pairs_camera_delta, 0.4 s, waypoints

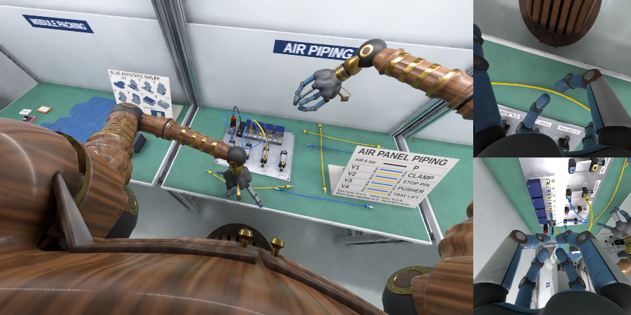R 298 -261 760, -52 30 80, -79 19 -59, 27, tips 0 -24 179, 23 0 179, 0 23 179, -23 0 179. L 7 163 842, 3 59 81, -66 62 -43, 20, tips 0 20 163, 146 0 157, 0 -19 163, -143 0 161. Base. Camera 871, 0 -50 -86

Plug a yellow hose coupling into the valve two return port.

R: position x=+0 y=+0 z=+0 grip=-1 index index_x=+1 index_y=+0 index_z=+0 middle middle_x=-1 middle_y=+0 middle_z=+1 ring ring_x=+0 ring_y=+0 ring_z=+0 | L: position x=+11 y=-38 z=+26 rotation rx=+5.0 ry=-16.7 rz=-22.4 grip=+1 thumb thumb_x=+0 thumb_y=+0 thumb_z=+0 middle middle_x=+0 middle_y=+0 middle_z=+0 ring ring_x=-5 ring_y=+0 ring_z=-5 | base forward=+0 left=+0 turn_left=+0.0
